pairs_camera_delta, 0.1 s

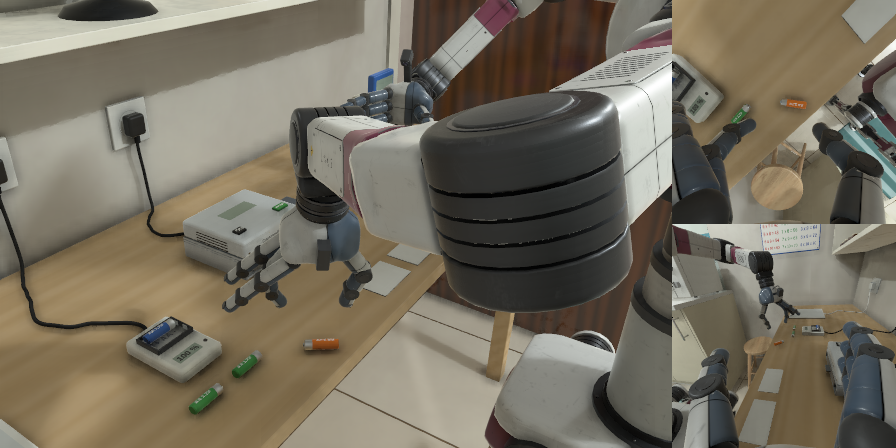R 86 -166 1013, -41 49 -77, -91 -20 35, 126, tips 0 -75 145, 23 74 147, 0 74 147, -23 74 147. L -29 92 760, -9 76 65, 99 1 13, 65, tips 0 43 145, 23 -103 129, 0 -40 147, -23 -103 129. Camera 1280, 0 -88 -47

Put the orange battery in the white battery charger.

R: position x=+0 y=+0 z=+0 rotation rx=+0.0 ry=-0.1 rz=+0.0 | L: position x=+5 y=+25 z=+18 rotation rx=-6.5 ry=+3.6 rz=-0.4 thumb thumb_x=+0 thumb_y=+0 thumb_z=+0 index index_x=+0 index_y=-1 index_z=+0 middle middle_x=+0 middle_y=+0 middle_z=+0 ring ring_x=+0 ring_y=-1 ring_z=+0
